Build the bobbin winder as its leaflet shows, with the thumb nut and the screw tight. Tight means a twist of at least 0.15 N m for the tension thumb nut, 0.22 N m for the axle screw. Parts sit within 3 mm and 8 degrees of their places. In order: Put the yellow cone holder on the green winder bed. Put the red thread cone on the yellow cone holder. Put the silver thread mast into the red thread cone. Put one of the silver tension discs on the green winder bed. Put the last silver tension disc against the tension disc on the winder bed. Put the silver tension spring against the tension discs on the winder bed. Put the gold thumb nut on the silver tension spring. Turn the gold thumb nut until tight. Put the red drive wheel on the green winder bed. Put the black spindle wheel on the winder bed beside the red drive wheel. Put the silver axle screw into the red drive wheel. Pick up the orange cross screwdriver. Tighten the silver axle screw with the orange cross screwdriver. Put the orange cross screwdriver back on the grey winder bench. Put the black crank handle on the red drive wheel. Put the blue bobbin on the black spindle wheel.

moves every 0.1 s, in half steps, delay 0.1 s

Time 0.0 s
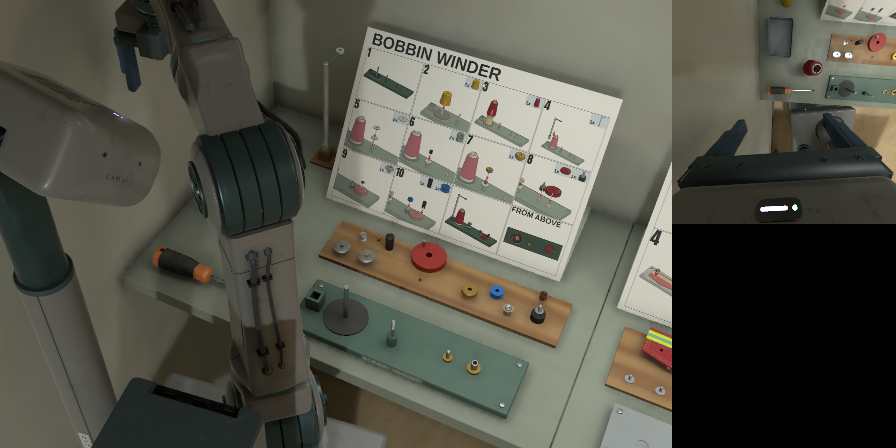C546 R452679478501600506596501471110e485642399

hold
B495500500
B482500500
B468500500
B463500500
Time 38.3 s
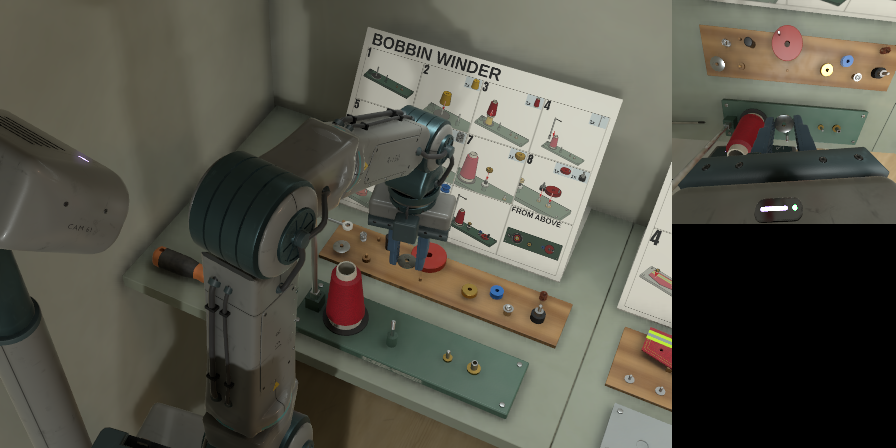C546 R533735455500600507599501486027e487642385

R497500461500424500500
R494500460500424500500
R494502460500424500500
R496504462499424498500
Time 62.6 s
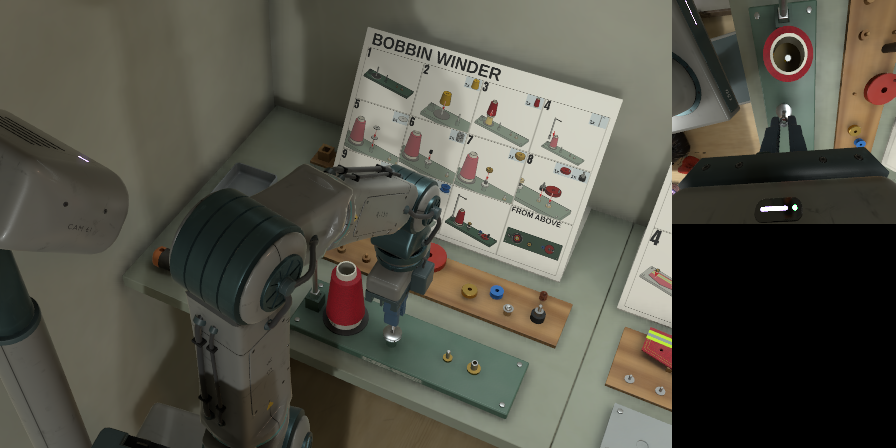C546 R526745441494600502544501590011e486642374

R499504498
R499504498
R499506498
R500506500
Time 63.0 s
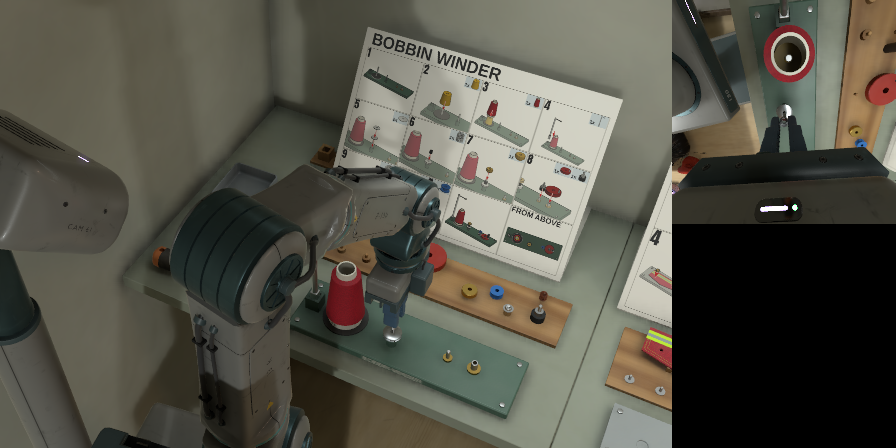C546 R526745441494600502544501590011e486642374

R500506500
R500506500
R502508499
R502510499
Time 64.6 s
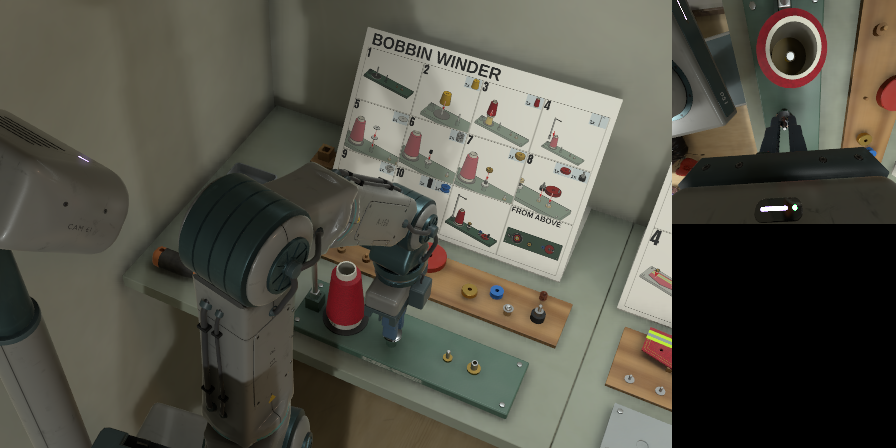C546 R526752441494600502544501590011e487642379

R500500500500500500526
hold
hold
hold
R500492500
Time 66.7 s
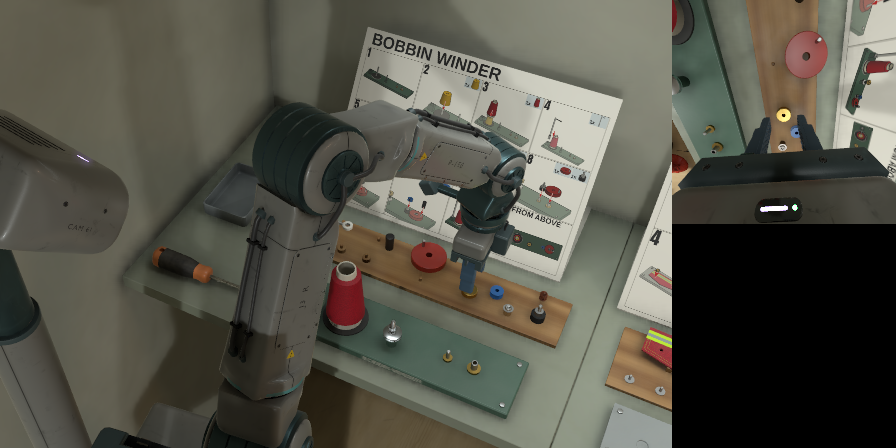C546 R557753467494600502544501590037e499650415

hold
hold
R499512498
R501524497500498500500
R502534499
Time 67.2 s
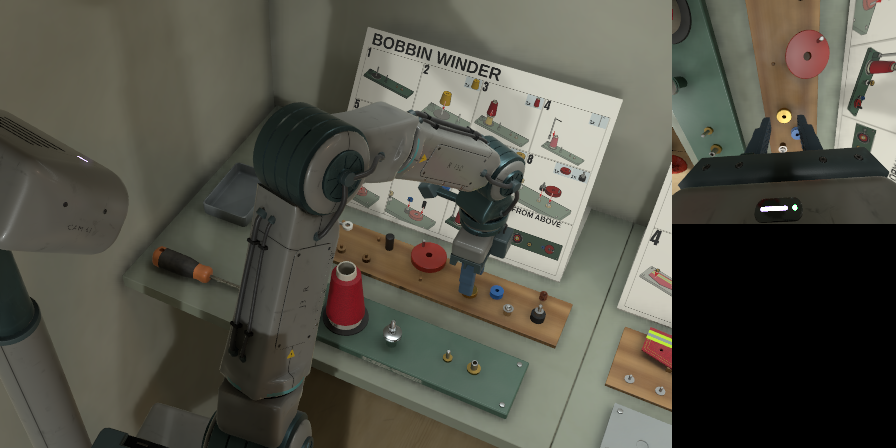C546 R556756467494600502543501590037e500650416

R500532500
R500522500
R499510498
hold
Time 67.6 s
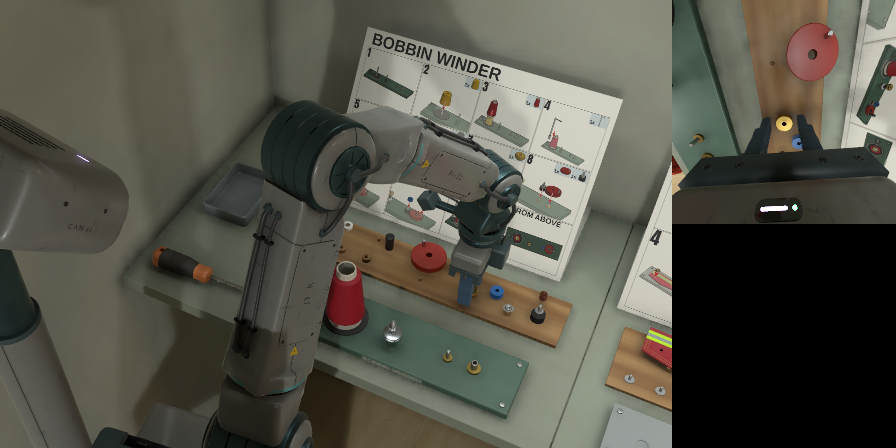C546 R556760467494600502543501590037e501651418

R500500500
hold
hold
R500500500500500500473
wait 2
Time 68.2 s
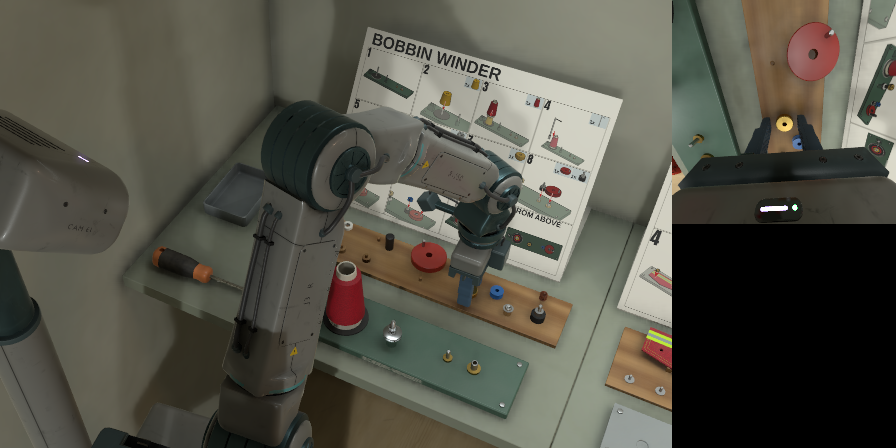C546 R556760467494600502543501590025e501651418

hold
R500498500
R502486499
R502470499500498500500
R495450493500488500500
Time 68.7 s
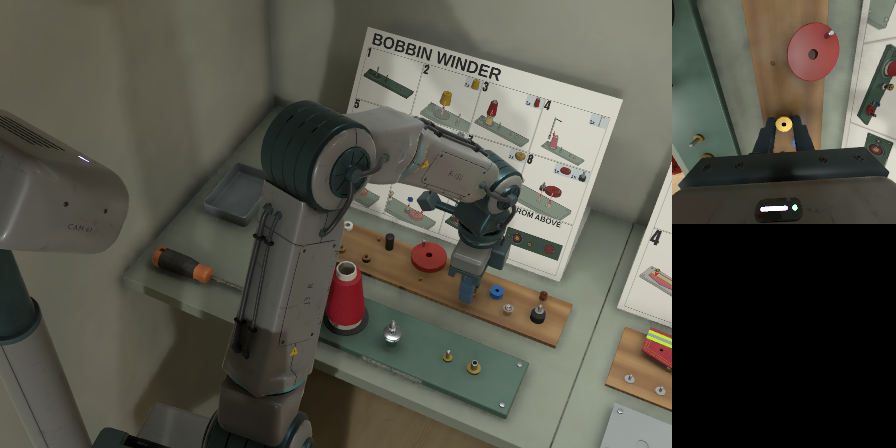C546 R557760467494600502543501590024e501651418

R483434485500474500500
R461432468500454500500
R444440454500434500500
R433458444498424501500
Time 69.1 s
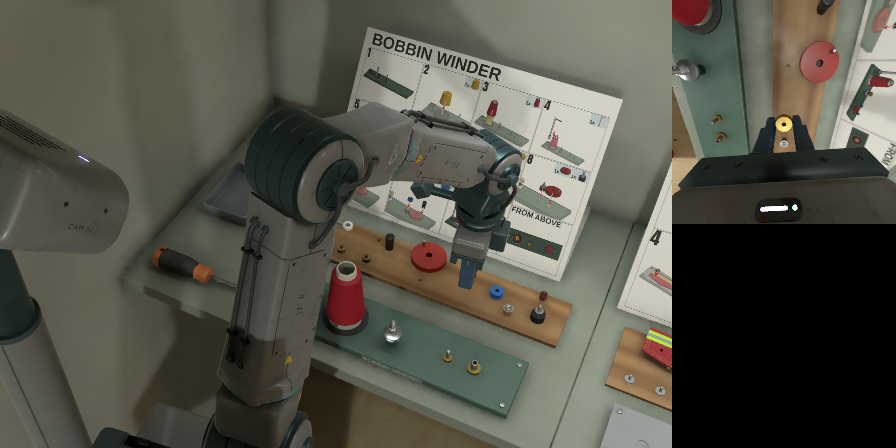C546 R551746462494600501520501598024e495645403

R426474439498422501500
R423486437498424501500
R421492438500426500500
R430500444500444500500
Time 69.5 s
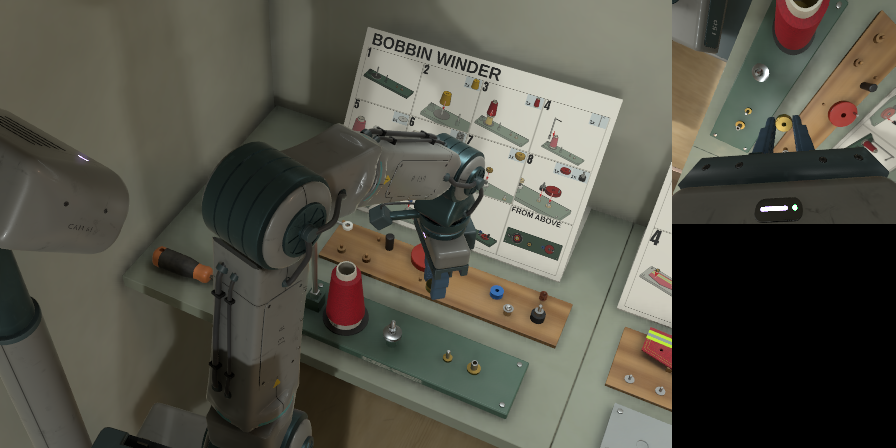C546 R535741449495600497466501594024e488642383

R442508455498466501500
R462514470498486501500
R478516486
R491512494
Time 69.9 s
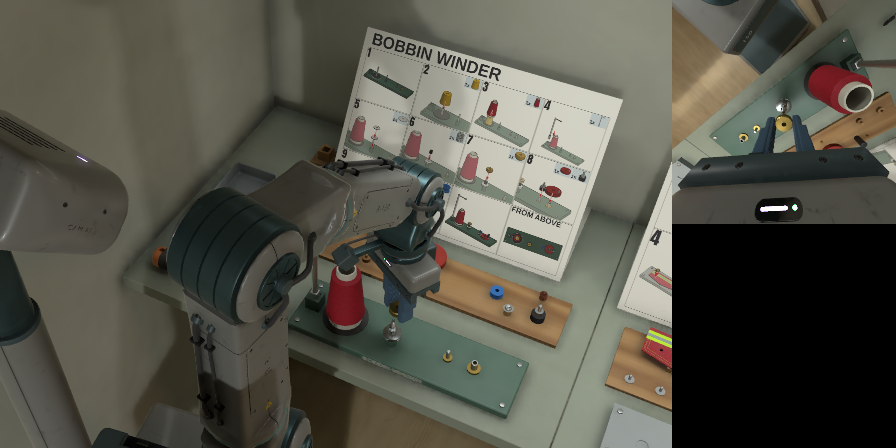C546 R524743440496600496446501584024e485642373

R497506499501500502500
hold
hold
hold
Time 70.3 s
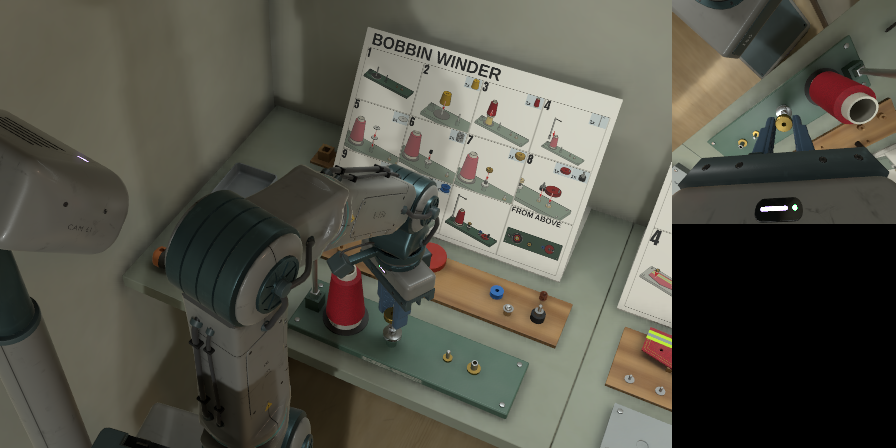C546 R523744440495600496446501584024e485642373

hold
R504502502
R505504504
R505506504
R501506502
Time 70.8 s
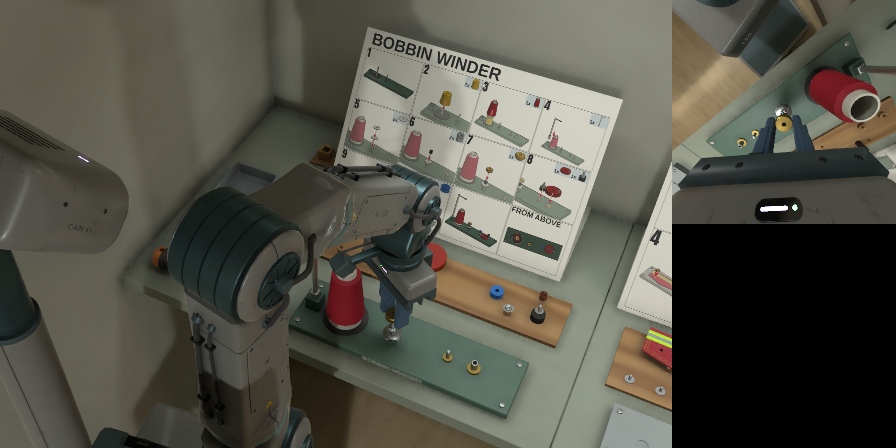C546 R524745440495600496446501584024e485642375

R500506500
R500506500
R500506500
R500506500
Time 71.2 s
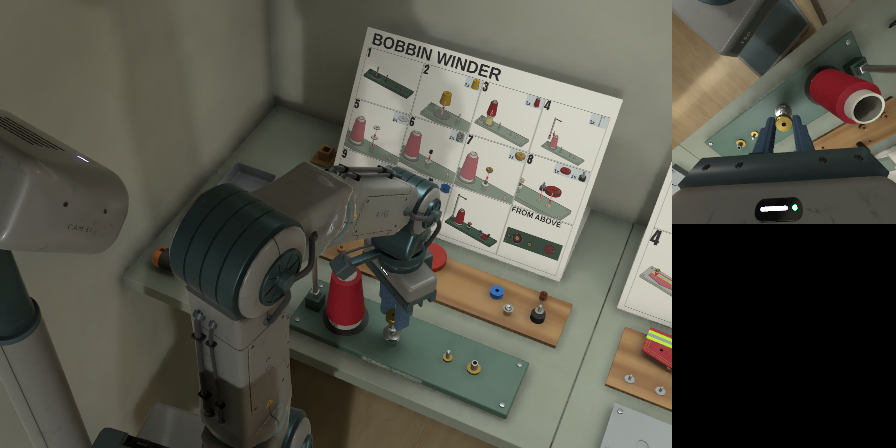C546 R524746440495600496446501584024e485642375

R501508502
R501510502
R501510502
hold
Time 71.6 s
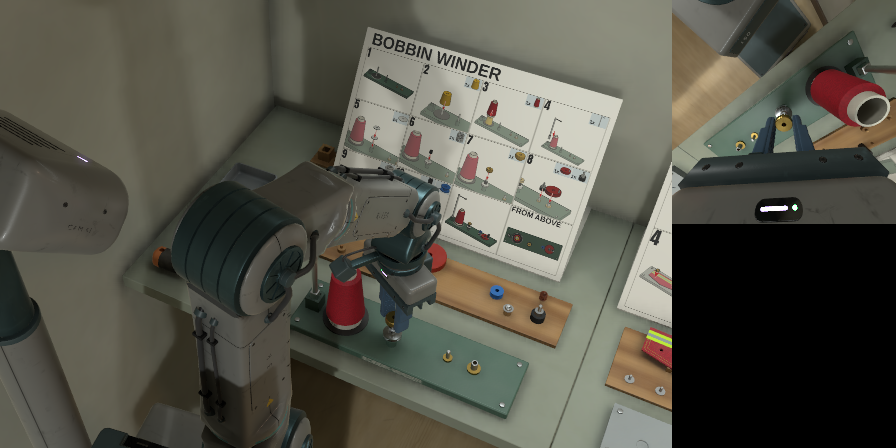C546 R524747440495600496446501584024e486642376

hold
hold
R501500502500546500500
R501500502500592500500
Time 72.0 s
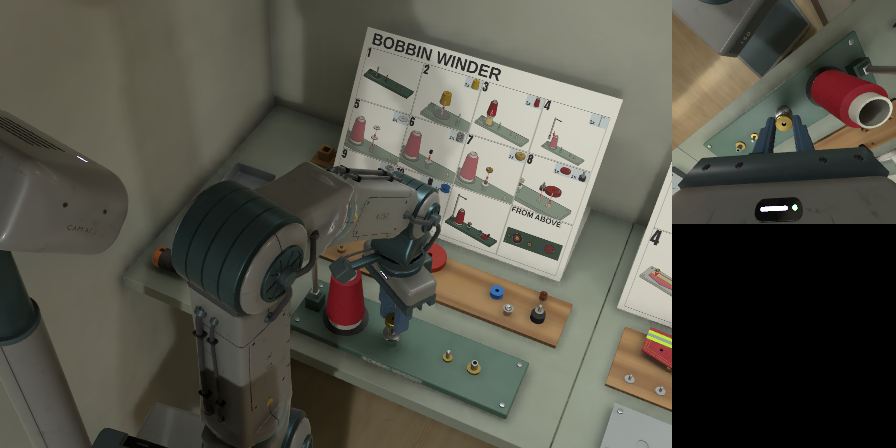C546 R524747440495600496455501589024e486642377

R501500502500618500500
R501500502499620498500
R501500502499620498500
R501500502500620500500
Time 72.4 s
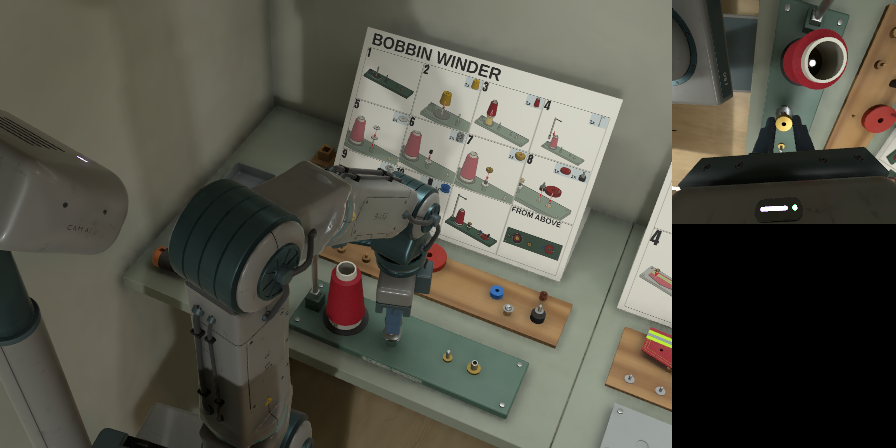C546 R526748441494600501536501593024e485642377

R501500502500620500500
R501500502500620500500
R502500503500620500500
R502500503500620500500
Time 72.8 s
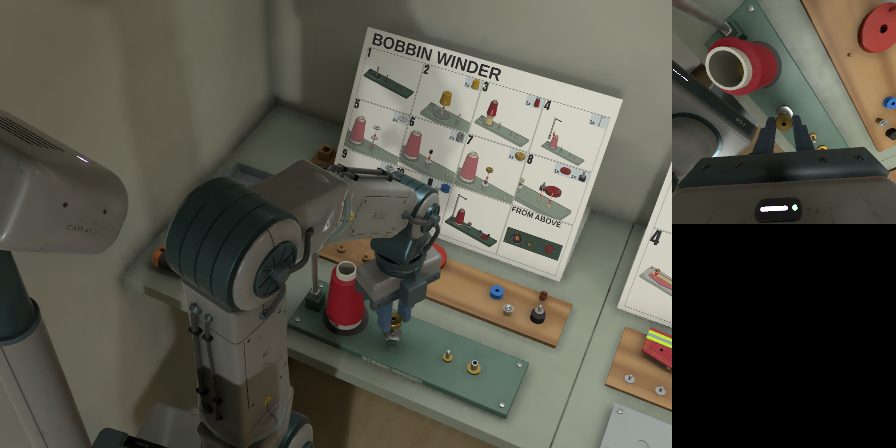C546 R528748441496600505593502536024e484642378

R502500503502620499500
R502500503502620499500
R502500503502620499500
R502500503500620500500
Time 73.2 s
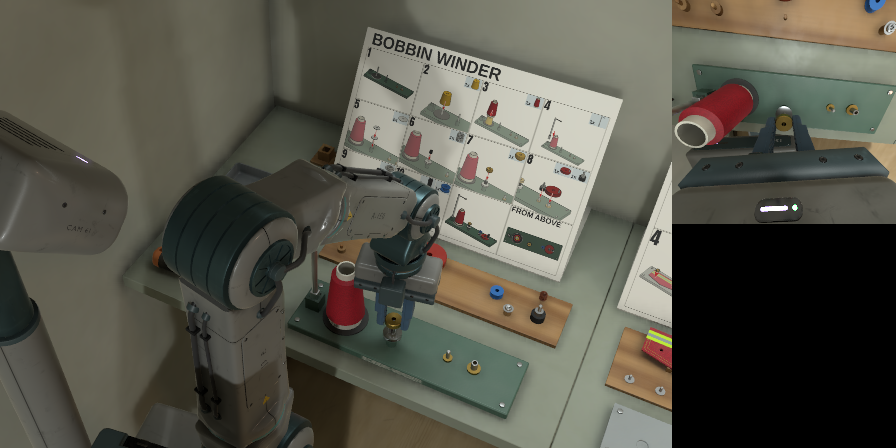C546 R529748439501600506589501455024e483642378

R502500503500620500500
R502500503499612498500
R502500503501574497500
hold
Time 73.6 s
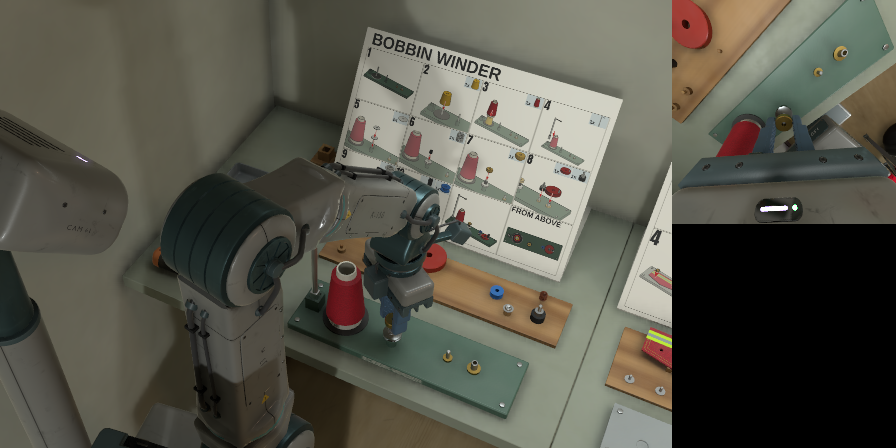C546 R528748437505600503537501407024e483642379

R502500503502506499500
hold
R502500503502492499514
R502502503500454500510
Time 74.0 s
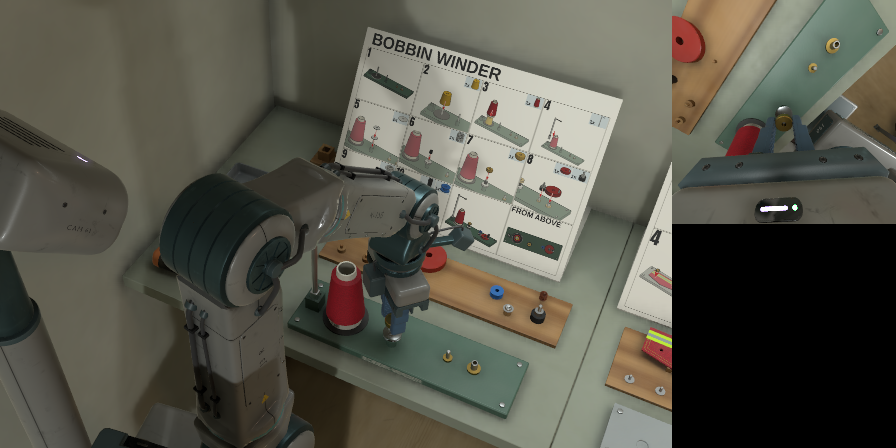C546 R528748437505600503536501407028e483642378

R501502502500410500500
R500502500500386500500
R499502498500382500500
R502504499500382500500
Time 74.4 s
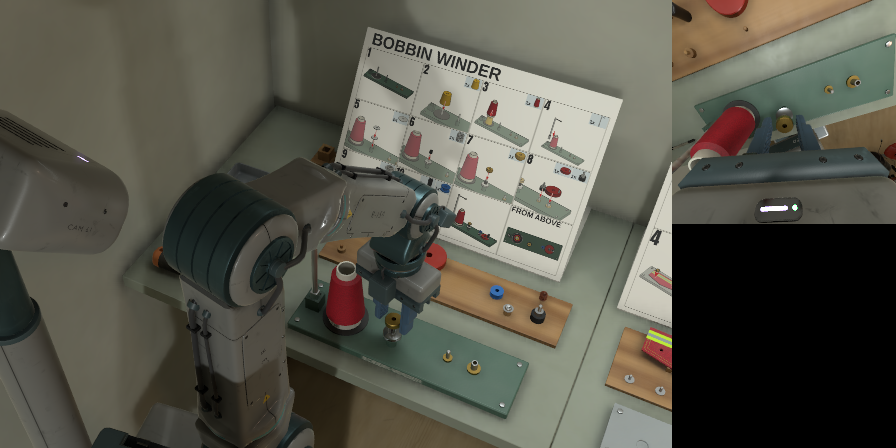C546 R529748439502600505588501453034e484642378

R500504500500382500500
R500504500500382500500
R500504500500382500500
R500504500500382500500
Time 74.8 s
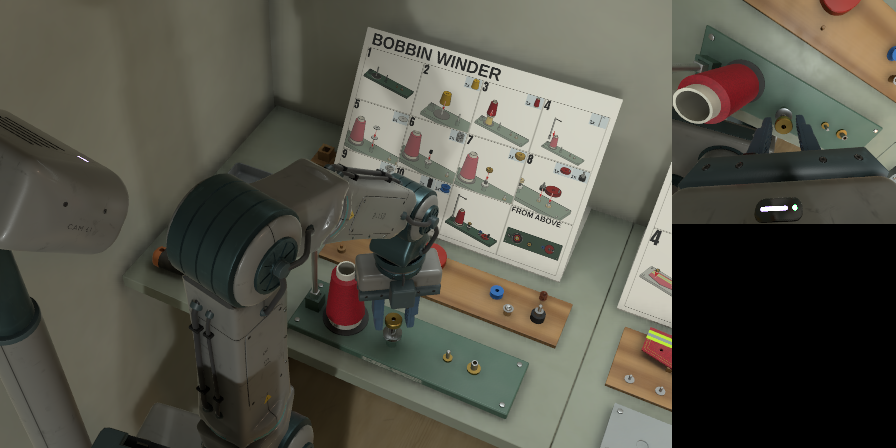C546 R528749441497600505594501534034e485642378

R502502499500382500500
R500502500500380500500
R500502500500382500500
R500502500500382500500
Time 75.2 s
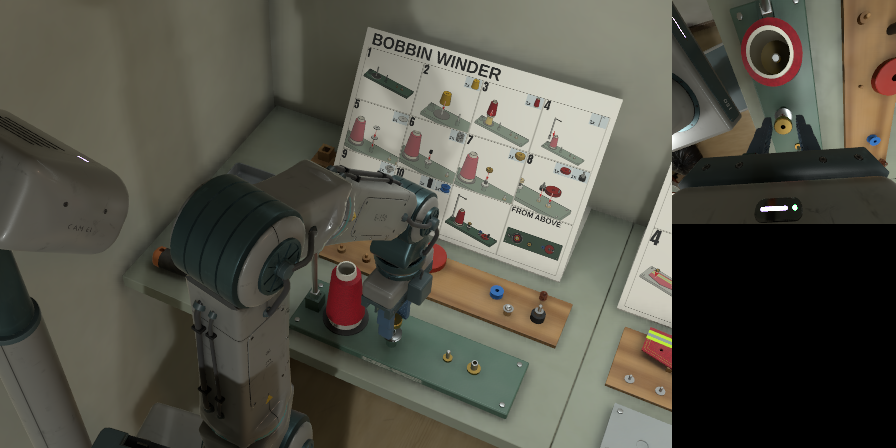C546 R526750442494600501537501593034e485642378

R502500499500382500500
R502500499500380500500
R500500500500388500500
R500500500500428500500
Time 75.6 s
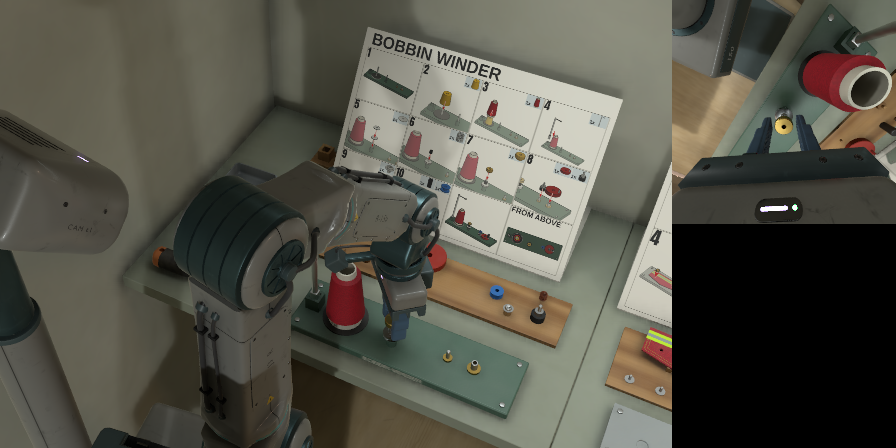C546 R524750440495600496457501590034e486642378

hold
R500500500500496500500
hold
R500500500500508500478
